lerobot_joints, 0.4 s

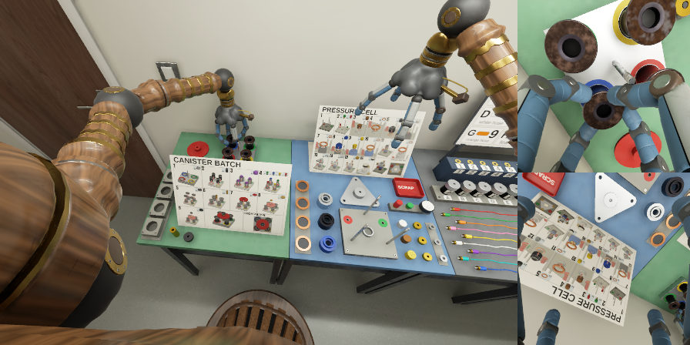R joints 35 74 -63 89 72 -115 -44, 748 -217 1237, 0 0 -100, 0 100 0, 195, tips 0 -110 179, 109 0 179, 0 109 179, -109 0 179. L joints 42 75 -102 61 91 -78 54, 772 363 932, -13 -10 -99, -81 -56 17, 36, tips 0 19 171, 26 -7 175, -15 -37 177, -35 10 179. Torso joints 482. Base. Camera 101 20 1716, 55 18 -82, 31 -95 0
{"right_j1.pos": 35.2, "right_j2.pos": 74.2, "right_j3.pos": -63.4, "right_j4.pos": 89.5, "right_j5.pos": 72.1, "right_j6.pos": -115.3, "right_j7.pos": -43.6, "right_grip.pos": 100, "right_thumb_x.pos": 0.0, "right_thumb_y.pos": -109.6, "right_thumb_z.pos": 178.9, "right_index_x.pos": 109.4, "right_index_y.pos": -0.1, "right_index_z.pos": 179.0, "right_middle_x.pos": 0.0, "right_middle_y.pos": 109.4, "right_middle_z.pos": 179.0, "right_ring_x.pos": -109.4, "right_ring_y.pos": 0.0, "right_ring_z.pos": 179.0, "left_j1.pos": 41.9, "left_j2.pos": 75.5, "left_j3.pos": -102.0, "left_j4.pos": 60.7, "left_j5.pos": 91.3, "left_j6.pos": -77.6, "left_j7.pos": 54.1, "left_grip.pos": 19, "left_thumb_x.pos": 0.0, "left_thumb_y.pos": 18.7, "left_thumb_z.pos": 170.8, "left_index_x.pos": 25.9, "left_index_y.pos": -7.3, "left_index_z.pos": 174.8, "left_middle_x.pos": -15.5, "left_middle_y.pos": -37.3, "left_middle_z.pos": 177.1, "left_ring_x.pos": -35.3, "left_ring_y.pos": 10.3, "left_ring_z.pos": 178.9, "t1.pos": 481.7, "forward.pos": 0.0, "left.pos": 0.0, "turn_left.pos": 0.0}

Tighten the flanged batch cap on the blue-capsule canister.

{"right_j1.pos": 34.9, "right_j2.pos": 74.4, "right_j3.pos": -63.4, "right_j4.pos": 88.9, "right_j5.pos": 72.1, "right_j6.pos": -115.3, "right_j7.pos": -43.8, "right_grip.pos": 100, "right_thumb_x.pos": 0.0, "right_thumb_y.pos": -109.6, "right_thumb_z.pos": 178.9, "right_index_x.pos": 109.3, "right_index_y.pos": -0.1, "right_index_z.pos": 179.0, "right_middle_x.pos": 0.0, "right_middle_y.pos": 109.3, "right_middle_z.pos": 179.0, "right_ring_x.pos": -109.3, "right_ring_y.pos": -0.1, "right_ring_z.pos": 179.0, "left_j1.pos": 41.8, "left_j2.pos": 74.3, "left_j3.pos": -103.4, "left_j4.pos": 61.3, "left_j5.pos": 89.1, "left_j6.pos": -75.8, "left_j7.pos": 51.5, "left_grip.pos": 11, "left_thumb_x.pos": 0.0, "left_thumb_y.pos": 9.2, "left_thumb_z.pos": 168.1, "left_index_x.pos": 0.7, "left_index_y.pos": 0.1, "left_index_z.pos": 160.4, "left_middle_x.pos": -0.5, "left_middle_y.pos": -3.6, "left_middle_z.pos": 161.3, "left_ring_x.pos": 1.5, "left_ring_y.pos": 0.0, "left_ring_z.pos": 159.3, "t1.pos": 479.9, "forward.pos": 0.0, "left.pos": 0.0, "turn_left.pos": 0.0}
